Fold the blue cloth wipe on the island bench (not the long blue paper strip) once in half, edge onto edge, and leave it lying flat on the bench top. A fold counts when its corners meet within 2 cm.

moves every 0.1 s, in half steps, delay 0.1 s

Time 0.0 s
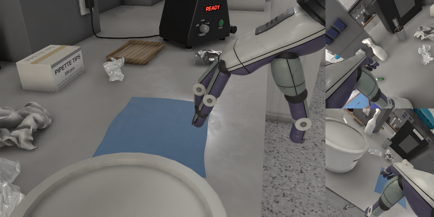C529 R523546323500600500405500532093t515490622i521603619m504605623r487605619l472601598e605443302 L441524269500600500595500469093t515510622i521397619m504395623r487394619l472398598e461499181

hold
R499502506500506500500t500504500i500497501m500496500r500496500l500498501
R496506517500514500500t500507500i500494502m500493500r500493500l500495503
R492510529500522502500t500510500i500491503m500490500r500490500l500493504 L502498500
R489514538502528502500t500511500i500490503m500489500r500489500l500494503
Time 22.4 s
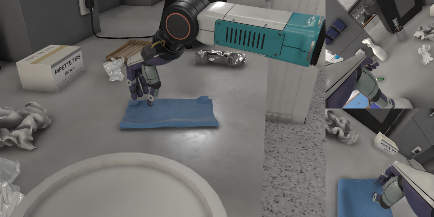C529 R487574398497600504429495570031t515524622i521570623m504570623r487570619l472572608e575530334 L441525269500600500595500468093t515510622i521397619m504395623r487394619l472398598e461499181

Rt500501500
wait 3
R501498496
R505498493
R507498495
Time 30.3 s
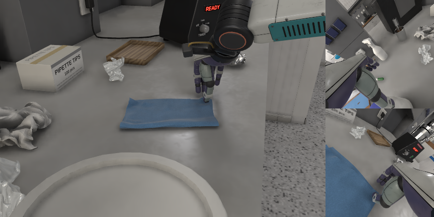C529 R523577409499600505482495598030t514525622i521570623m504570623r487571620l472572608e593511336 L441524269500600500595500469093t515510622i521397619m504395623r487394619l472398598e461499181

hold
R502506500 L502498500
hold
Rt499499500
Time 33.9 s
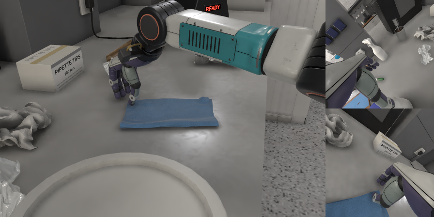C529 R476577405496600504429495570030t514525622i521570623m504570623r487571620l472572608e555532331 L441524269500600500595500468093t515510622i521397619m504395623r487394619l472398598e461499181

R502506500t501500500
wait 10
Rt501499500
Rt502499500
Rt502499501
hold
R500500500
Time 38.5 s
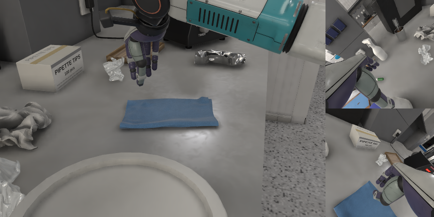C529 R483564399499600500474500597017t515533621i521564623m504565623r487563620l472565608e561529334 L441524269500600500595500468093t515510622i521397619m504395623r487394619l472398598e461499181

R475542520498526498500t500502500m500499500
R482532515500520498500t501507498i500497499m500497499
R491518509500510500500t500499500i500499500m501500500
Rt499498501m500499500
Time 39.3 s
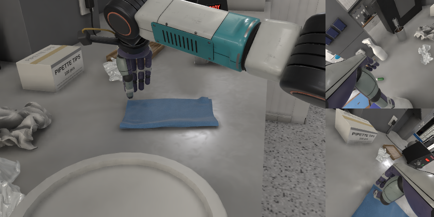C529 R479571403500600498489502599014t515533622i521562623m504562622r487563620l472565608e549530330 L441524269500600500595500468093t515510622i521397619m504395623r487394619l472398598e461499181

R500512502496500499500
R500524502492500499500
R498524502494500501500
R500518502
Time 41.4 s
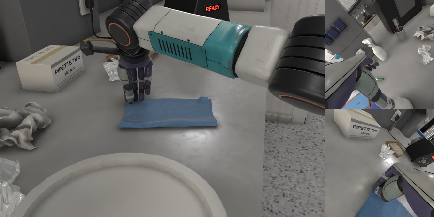C529 R479577404500600495489505599000t515544620i521556621m504555622r487553620l472555607e545531329 L441524269500600500595500468093t515510622i521397619m504395623r487394619l472398598e461499181

Rt500501500r500498500l500499500
Rt500499501i500499500
Rl500499500
R502502500t500498501l500499500
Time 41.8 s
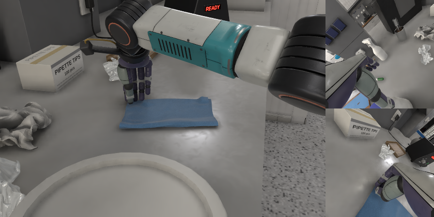C529 R479577404500600495489505599000t515544621i521555621m504555622r487551620l472554607e546531329 L441524269500600500595500468093t515510622i521397619m504395623r487394619l472398598e461499181

L500500500
R498502500 L498500498
R498496500
R500488498
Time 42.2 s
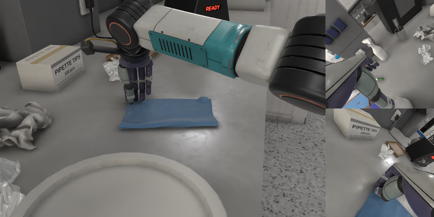C529 R479577404500600494489506599000t515543621i521555621m504555622r487551620l472553607e545530329 L441524269500600500595500469093t515510622i521397619m504395623r487394619l472398598e461500181

R500480498t500497501i500502501m500502501r500502500l500503500
R502474500t500493500i500505501m500504500r500508500l499508501
R504466499t500491500i500507501m500506500l499510501
R504458497t500493500r500509500l500508500
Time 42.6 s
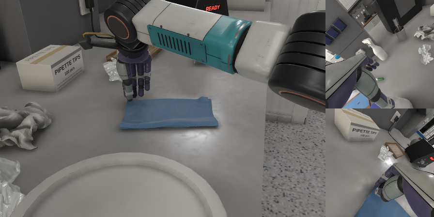C529 R479573404500600494489506599005t515538622i521558622m504558623r487555620l472558608e546529329 L441524269500600500595500469093t515510622i521397619m504395623r487394619l472398598e461500181

R503456493l501505500
R501460492
R501476494
hold
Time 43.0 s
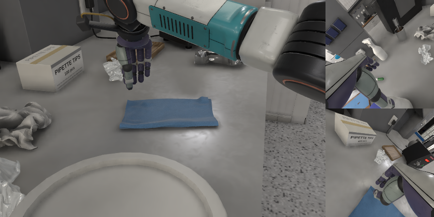C529 R479564403500600495489505599014t515533622i521562623m504562623r487562620l472564608e547527331 L441524269500600500595500468093t515510622i521397619m504395623r487394619l472398598e461500181

hold
hold
R505472493500496500500t500498500i500502500m500502500r500502500l500502500
R512446484502490500500t500495500i500505500m500505500r500505500l500505500
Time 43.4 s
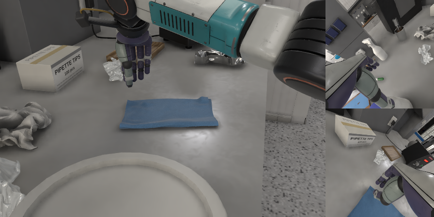C529 R479562402500600495488505599015t515533622i521563623m504563623r487563620l472565608e548527331 L441525269500600500595500468093t515510622i521397619m504395623r487394619l472398598e461500181

R527434466504486501500t500491500i500509500m500508500r500508500l500508500e566488521 L502498500
R543434445504482501500t500489500i500512500m500510500r500509500l501509500
R553444432502480500500t500488500i500513500m500511500r500510500l500510499
R556454425502480500500t500489500i500511499m500511500r500511500l500510498
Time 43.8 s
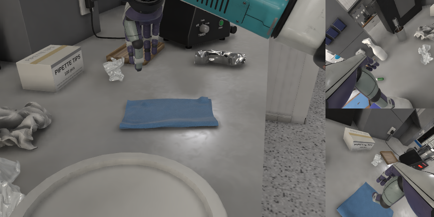C529 R488548392500600499475502597037t515522622i521575623m504573623r487573620l473575608e566524335 L441524269500600500595500468093t515510622i521397619m504395623r487394619l472398598e461499181

R549468432502482502500t500491500i500508499m500509500r500510500l500509498
R539478446500486500500i500504500
R522488471i500502500l500503499
R507496491498498500500
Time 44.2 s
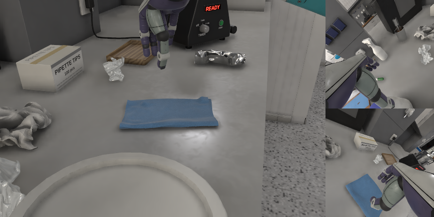C529 R496543381500600501465500594054t515513622i521583623m504582623r487582620l473584606e582517337 L441524269500600500595500469093t515510622i521397619m504395623r487394619l472398598e461499181

hold
R502500502 L500500502
hold
hold
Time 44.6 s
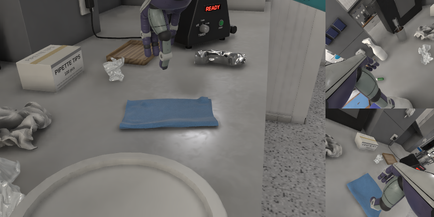C529 R496543381500600500465500594055t515513622i521583623m504582623r487583620l473584606e583517337 L441524269500600500595500468093t515510622i521397619m504395623r487394619l472398598e461500181

hold
hold
hold
hold
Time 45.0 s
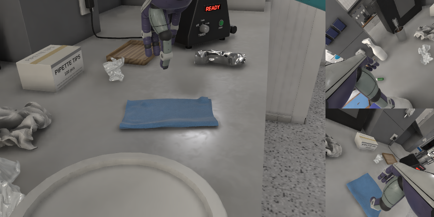C529 R496543381500600500465500594055t515513622i521583623m504582623r487583620l473584606e583517337 L441524269500600500595500468093t515510622i521397619m504395623r487394619l472398598e461500181

hold
hold
hold
hold
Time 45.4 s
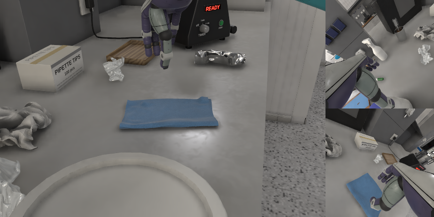C529 R496543381500600500465500594055t515513622i521583623m504582623r487583620l473584606e583517337 L441524269500600500595500468093t515510622i521397619m504395623r487394619l472398598e461500181

hold
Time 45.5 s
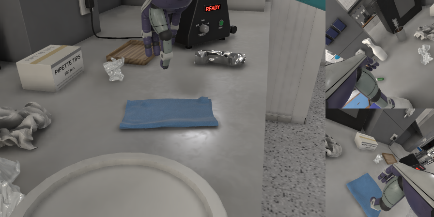C529 R496543381500600500465500594055t515513622i521583623m504582623r487583620l473584606e583517337 L441524269500600500595500468093t515510622i521397619m504395623r487394619l472398598e461500181

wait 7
R500498498 L502498498
hold
hold
hold
L500498498
hold
R502500500 L502498500
hold
hold
R500498498 L500500500
done
